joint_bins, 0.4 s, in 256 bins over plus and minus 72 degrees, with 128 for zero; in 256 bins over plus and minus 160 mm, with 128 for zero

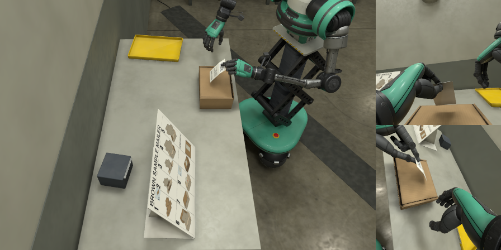R joints 70 42 -59 114 55 -87 45, 500 -91 170, -9 -3 -100, 96 28 -9, 52, tips 15 13 125, 21 80 125, 4 80 125, -12 81 121, -27 83 109. L joints 11 26 -15 112 84 -16 -25, 554 73 182, 53 -75 -40, -61 0 -79, 0, tips 15 -45 123, 17 -52 125, 6 -45 63, -10 -43 56, -22 -42 50. Torso joints 292. Base. Camera 1288 1056 1208, -30 -56 -77, -88 48 0

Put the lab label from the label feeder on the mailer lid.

128 128 128 128 128 128 128 139 128 128 128 128 128 128 128 128 128 128 128 128 128 128 128 135 123 123 121 127 129 127 0 128 128 128 128 128 128 128 128 128 128 128 128 128 128 128 128 128 128 128
